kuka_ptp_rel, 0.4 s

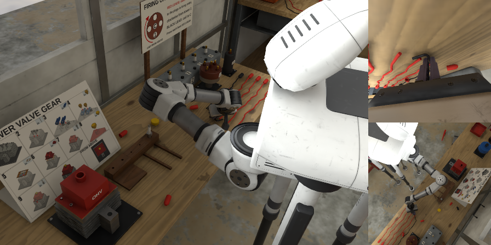R joints 17 102 109 121 127 67 84, 426 -500 19, 33 -47 -82, 82 57 0, 5. Torso joints 643. Base. Camera 256 667 957, 20 -74 -64, -95 -30 5

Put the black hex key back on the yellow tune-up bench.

PTP_REL {A1 6.39, A2 -1.24, A3 -0.33, A4 -7.78, A5 -2.17, A6 -0.02, A7 1.91}
GRIP(0.3)
